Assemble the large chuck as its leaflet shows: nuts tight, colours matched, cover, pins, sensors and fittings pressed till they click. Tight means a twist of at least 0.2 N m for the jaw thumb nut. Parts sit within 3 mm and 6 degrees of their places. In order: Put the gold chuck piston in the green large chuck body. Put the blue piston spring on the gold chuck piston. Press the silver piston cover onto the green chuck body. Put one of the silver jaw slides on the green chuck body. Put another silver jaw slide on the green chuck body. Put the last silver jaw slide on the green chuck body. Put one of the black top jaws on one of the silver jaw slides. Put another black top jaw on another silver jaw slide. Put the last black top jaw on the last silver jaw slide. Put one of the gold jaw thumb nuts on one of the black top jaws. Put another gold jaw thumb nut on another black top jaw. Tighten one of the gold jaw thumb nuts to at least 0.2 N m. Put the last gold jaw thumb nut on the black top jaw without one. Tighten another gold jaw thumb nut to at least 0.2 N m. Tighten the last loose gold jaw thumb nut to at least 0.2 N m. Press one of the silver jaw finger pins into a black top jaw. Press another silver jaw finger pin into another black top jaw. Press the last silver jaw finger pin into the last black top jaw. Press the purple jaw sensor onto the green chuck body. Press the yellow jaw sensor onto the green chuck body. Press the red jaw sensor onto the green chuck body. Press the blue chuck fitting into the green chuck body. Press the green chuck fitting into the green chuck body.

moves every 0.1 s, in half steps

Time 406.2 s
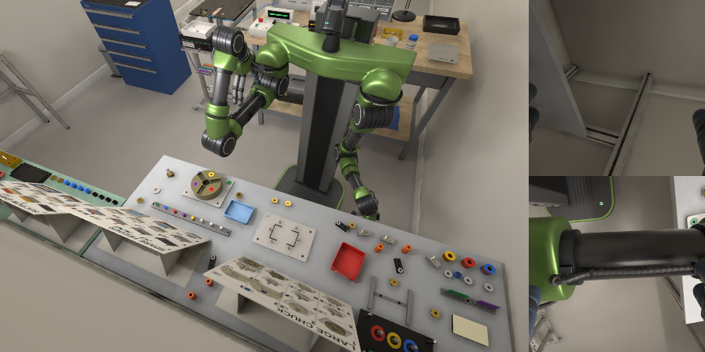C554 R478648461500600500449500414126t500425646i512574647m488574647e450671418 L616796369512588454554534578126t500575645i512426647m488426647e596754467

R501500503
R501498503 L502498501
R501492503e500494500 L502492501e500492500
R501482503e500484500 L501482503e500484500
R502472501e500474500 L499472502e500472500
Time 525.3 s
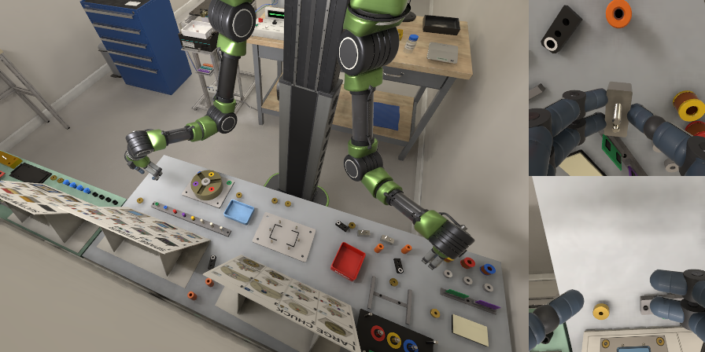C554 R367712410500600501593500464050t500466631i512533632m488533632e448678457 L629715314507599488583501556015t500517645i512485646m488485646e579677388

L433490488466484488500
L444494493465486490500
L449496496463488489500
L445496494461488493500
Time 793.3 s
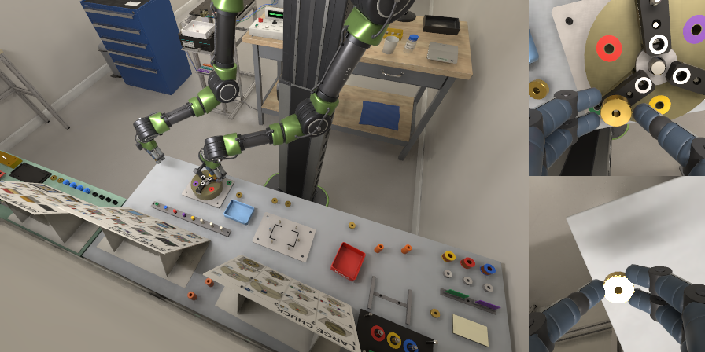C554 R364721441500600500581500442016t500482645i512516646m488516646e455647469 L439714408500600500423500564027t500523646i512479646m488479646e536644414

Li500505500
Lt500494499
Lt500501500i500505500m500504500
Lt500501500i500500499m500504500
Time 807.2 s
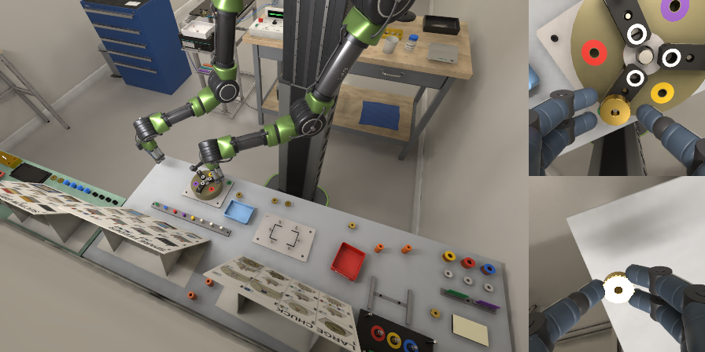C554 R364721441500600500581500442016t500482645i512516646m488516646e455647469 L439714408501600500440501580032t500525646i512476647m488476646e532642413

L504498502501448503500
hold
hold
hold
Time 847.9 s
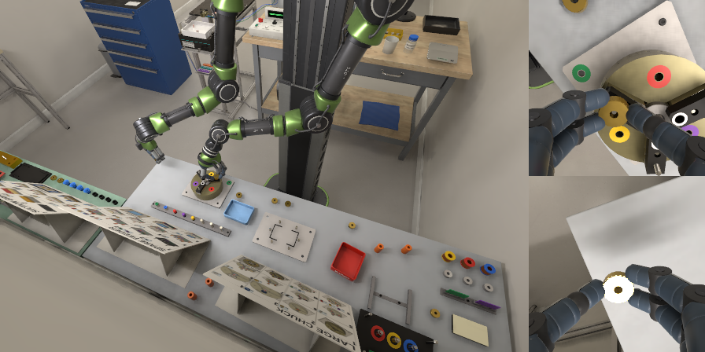C554 R364721441500600500581500442017t500482645i512516646m488516646e455647469 L439715408501600500413500450015t500516645i512485646m488484646e539645419

L504498502499512502500
hold
hold
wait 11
Lt500482493i500515494m500517493
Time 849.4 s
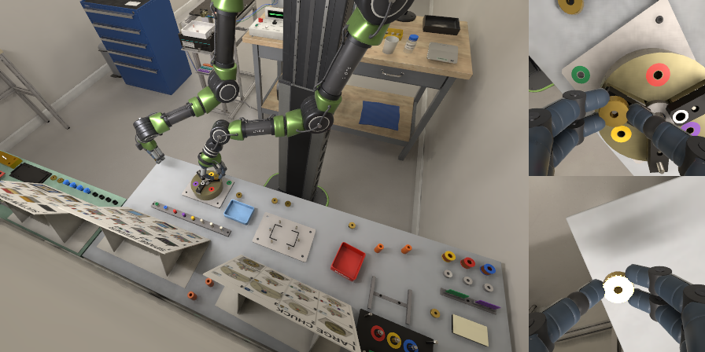C554 R364721441500600500581500442017t500482645i512516646m488516646e455647469 L439715408500600500412500452015t500516645i512485646m488484646e540645419

Lt500492498i500506498m500507498
Lt500501500i500499500m500499500
Lt500501500i500498500m500498500
Lt500502499i500497500m500497500
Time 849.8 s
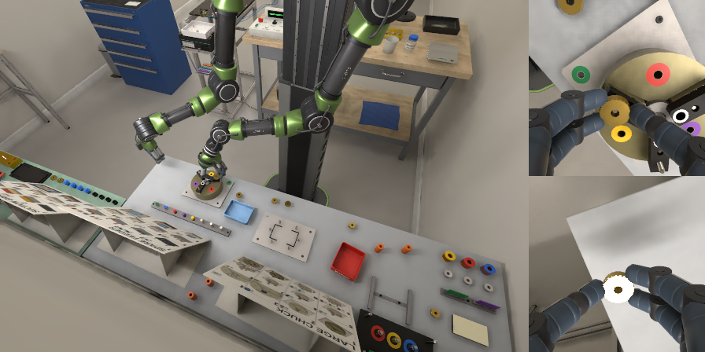C554 R364721441500600500581500442017t500482645i512516646m488516646e455647469 L439715408500600500412500453019t500519645i512483647m488483647e540645419

Lt500503499i500497500m500496500
Lt500508500i500491500m500492500
Lt500509500
Lt500505501
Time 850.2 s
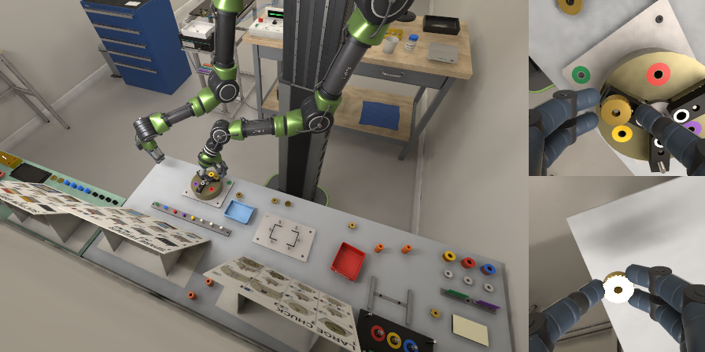C554 R364721441500600500581500442017t500482645i512516646m488516646e455647469 L439715408500600500412500453033t500526645i512476647m488476647e540645419

Li500498500
Lt500499500
Lt500499500
hold
L502494501
L502490501
L502482501
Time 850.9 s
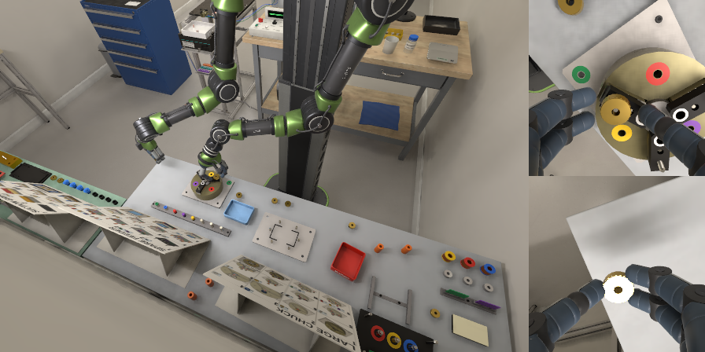C554 R364721441500600500581500442017t500482645i512516646m488516646e455647469 L439714408500600500412500453036t500527646i512474647m488474647e540645419

L502474501
L503468499
L504466500
L503466499
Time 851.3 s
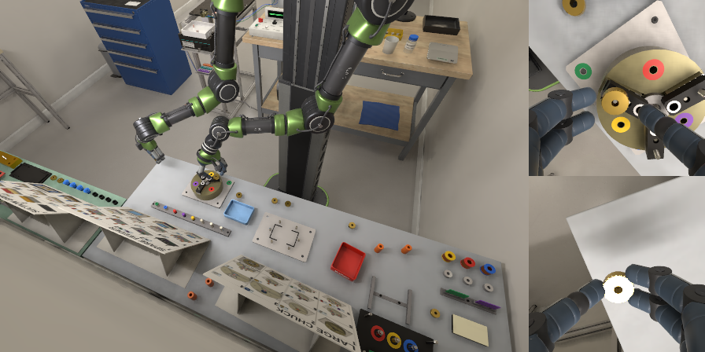C554 R364721441500600500581500442017t500482645i512516646m488516646e455647469 L438709408500600500412500453036t500527646i512474647m488474647e540645419

L504466502
L502474501
hold
hold
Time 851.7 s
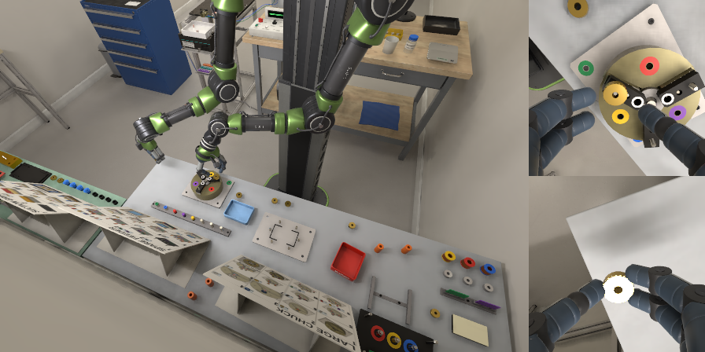C554 R364721441500600500581500442017t500482645i512516646m488516646e455647469 L438705408500600500412500453036t500527646i512474647m488474647e541645419

hold
hold
B503494500
B510481500
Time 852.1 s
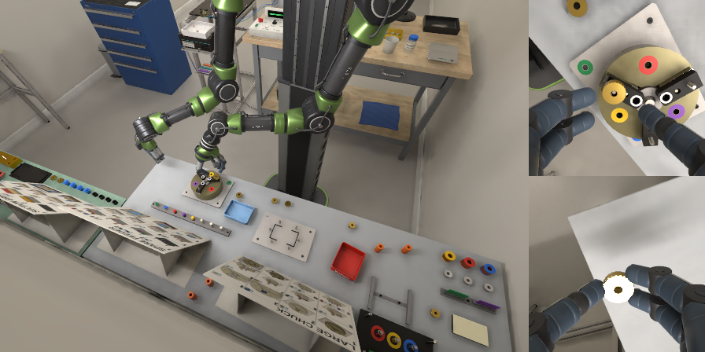C554 R363720441499600500581500442017t500482645i512516646m488516646e454647469 L437705408499600500412499453036t500527646i512474647m488474647e540645419

L499500502 B517468500
B520463500
B518466500
B512477500
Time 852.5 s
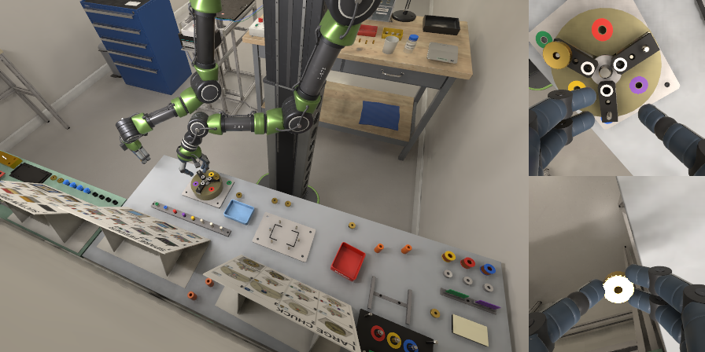C554 R344722442500600500581500442017t500482645i512516646m488516646e438647469 L419706409501600500412500453036t500527646i512474647m488474647e524645420

L511496501500500500500
hold
hold
hold
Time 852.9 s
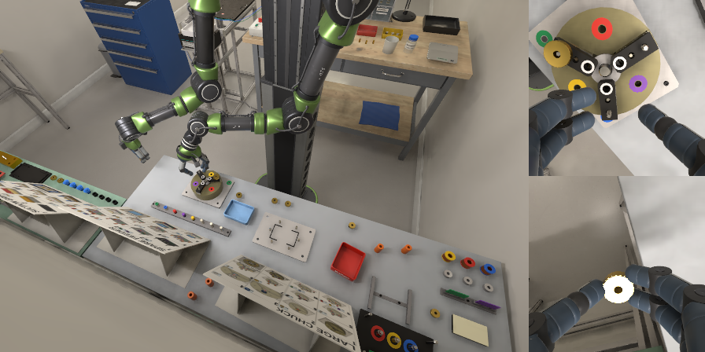C554 R347720442499600500581501442017t500482645i512516646m488516646e437647470 L422705409500600500412499453036t500527646i512474647m488474647e523646420

hold
hold
hold
hold
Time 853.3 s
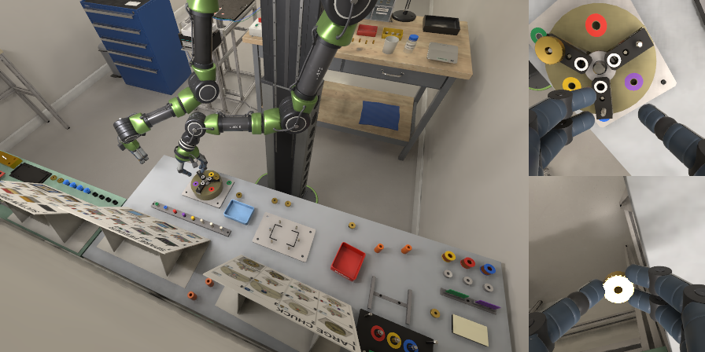C554 R344722442500600500581500442017t500482645i512516646m488516646e435647470 L418706409501600500412501453036t500527646i512474647m488474647e521645420

hold
hold
hold
hold
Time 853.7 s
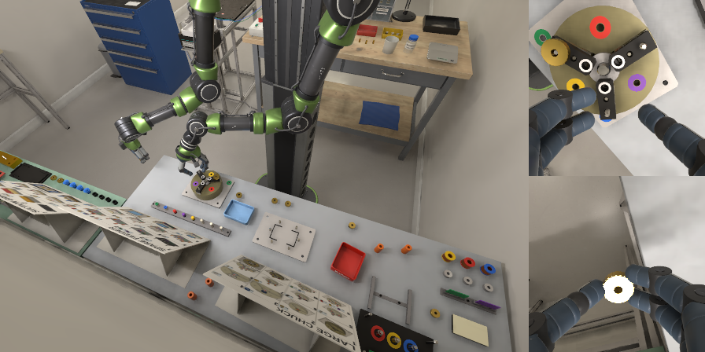C554 R346720442500600500581500442017t500482645i512516646m488516646e436647470 L420705409500600500412500453036t500527646i512474647m488474647e522645420

hold
R519494487500496500500 L538502489500486500500
R543486474500494500500 L581502479500472500500
R564478464500488500500 L618504470500460500500
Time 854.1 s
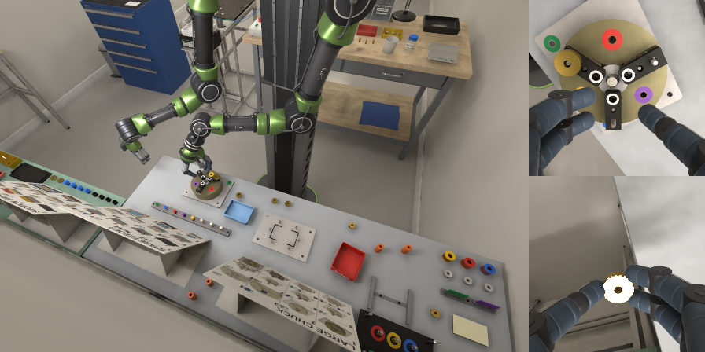C554 R348720440500600500583500444017t500482645i512516646m488516646e438647470 L426706407500600500416500445036t500527646i512474647m488474647e526646420

R570474460500484500500 L629502466500456500500
R572474461500482500500 L630506465500456500500
R568476459500478500500 L625508465500456500500
R564476459498476499500 L623510466500456500500
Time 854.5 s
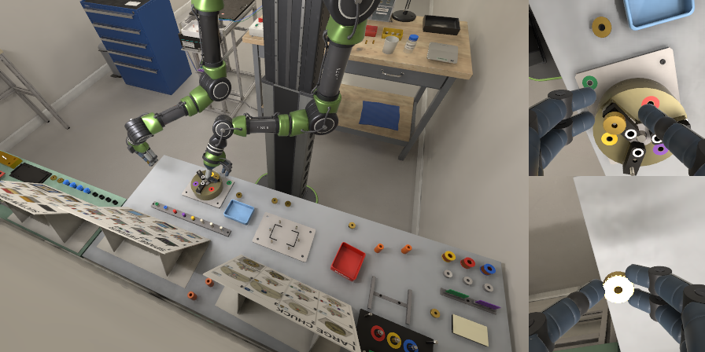C554 R360716433499600500588501453017t500482645i512516646m488516646e445648473 L448707401500600500433500426036t500527646i512474647m488474647e544649421

R563478461499474497500 L623512466500454500500
R563476461499472497500 L623512466499454497500
R565474460500470500500 L625514466499456497500
R568474459500468500500 L625516465498456499500
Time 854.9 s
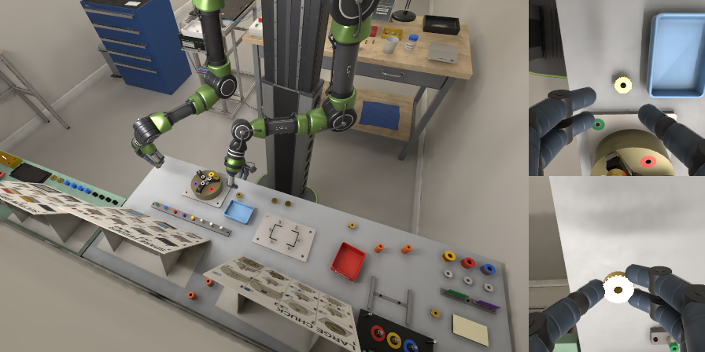C554 R370712426500600500595500468017t500482645i512516646m488516646e451649477 L468709395500600501454501411036t500527646i512474647m488474647e559648423

R568476459500466500500 L627518465498456499500
R567478461498464499500 L625520465500456500500
R565480460498462499500 L625522466498456499500
R565484462498460499500 L625524466498456499500
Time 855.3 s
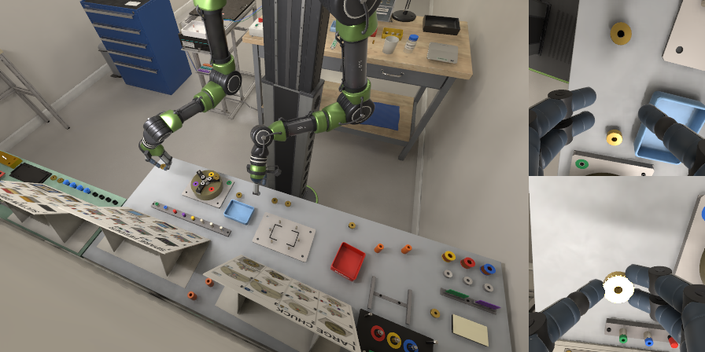C554 R381709419500600500599500488017t500482645i512516646m488516646e455649482 L489712389500600501478500402036t500527646i512474647m488474647e574644428

R565486462498460499500 L626526469498456499500
R565488462500458500500 L624526468500454500500
R565488462500458500500 L617526469501458498500
R565492462500456500500 L584520478499470497500
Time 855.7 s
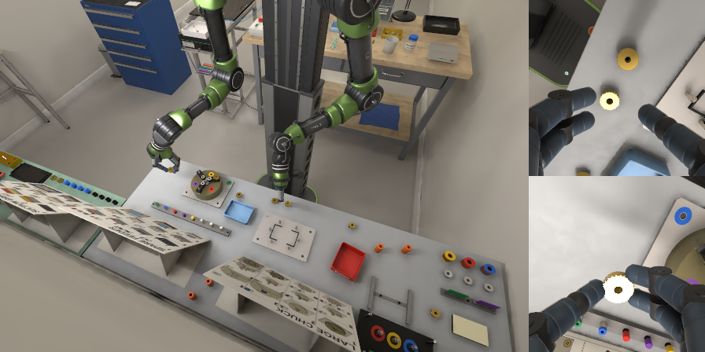C554 R392707413500600501599500512017t500482645i512516646m488516646e457648486 L508717384499600501503501400036t500527646i512474647m488474647e582640438

R564494459498456499500
R564498459499454497500 L515504496498494499500
R564500459499452497500
R562502459498450499500
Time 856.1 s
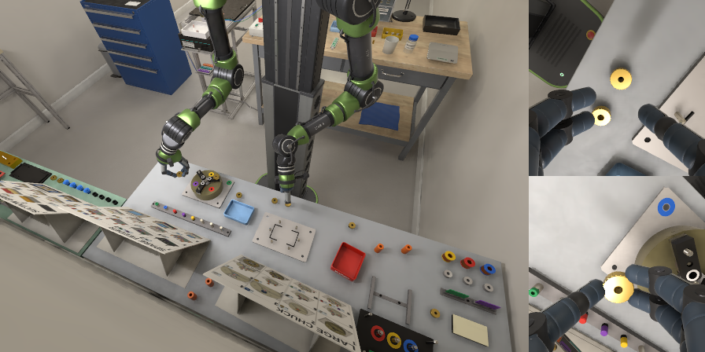C554 R403706406500600501592500538017t500482645i512516646m488516646e458648489 L512718383500600500507500400036t500527646i512474647m488474647e583639442

R561504460498452499500
R554506466498458499500 L501498503
R546506473498464499500
R539506479498470499500
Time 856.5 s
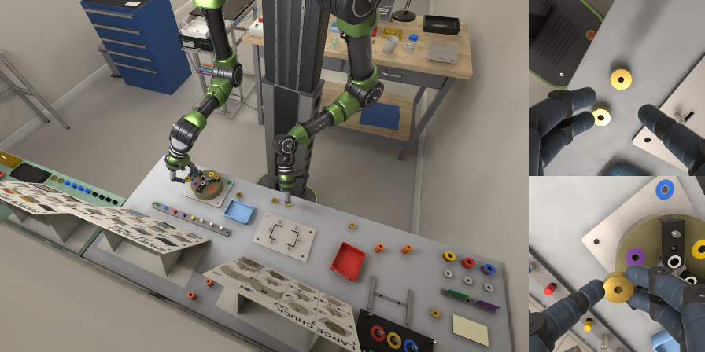C554 R411707400500600500581500559017t500482645i512516646m488516646e457648491 L512718383500600500507500400036t500527646i512474647m488474647e583639442

R534506481500472500500
R533508482501474498500
R533512482500474500500
R533516482498474499500
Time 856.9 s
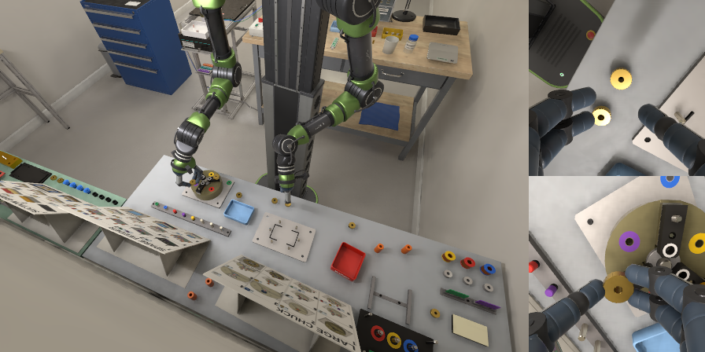C554 R417709397500600500571500571016t500482645i512516646m488516646e456648491 L512718383500600500507500400036t500527646i512474647m488474647e583639442

R531516482498474499500
R521512488498480499500
R512506493
R504502500500496500500
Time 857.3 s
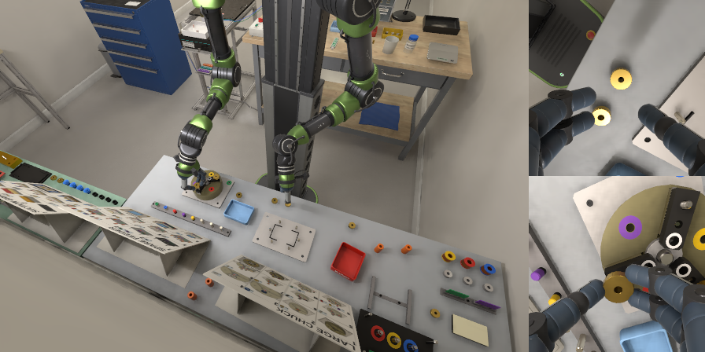C554 R420711395500600500563500578016t500482645i512516646m488516646e456648491 L512718383500600500507500400036t500527646i512474647m488474647e583639442

R502500501
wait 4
R499500502 L497500501
hold
hold
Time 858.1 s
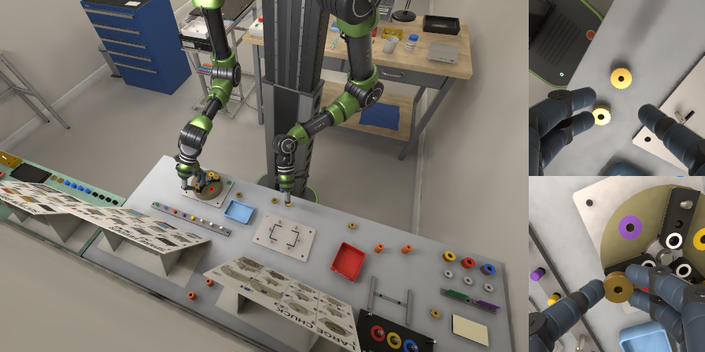C554 R420711395500600500563500578016t500482645i512516646m488516646e456648491 L512718383500600500507500400036t500527646i512474647m488474647e583639442

hold
R502500501
R502502501
R504502502
R504502502
hold
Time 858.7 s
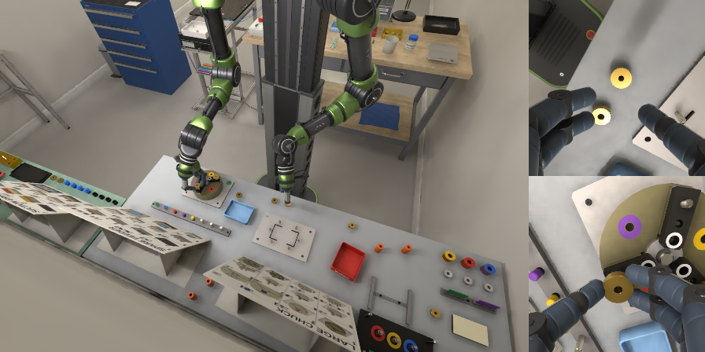C554 R421712395500600500563500578016t500482645i512516646m488516646e456648491 L512718383500600500507500400036t500527646i512474647m488474647e583639442

hold
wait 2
R500502500
hold
R500502500
